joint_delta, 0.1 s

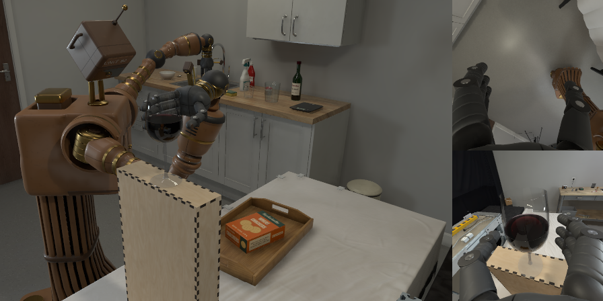R joints 74 39 87 103 107 -73, 361 -693 1369, -49 -85 -18, -87 50 0, 98, tips 0 -59 145, 23 57 147, 0 57 147, -23 58 147. L joints -34 136 37 144 -98 56, 508 686 1181, 0 0 -100, 0 -100 0, 126, tips 0 76 145, 23 -74 147, 0 -74 147, -23 -74 147. Torso joints 630. Camera 406 -1531 1618, 9 93 -36, 100 -9 3

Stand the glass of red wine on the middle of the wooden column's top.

R521442490438492491501t500499500i500500500m500501500r500500500
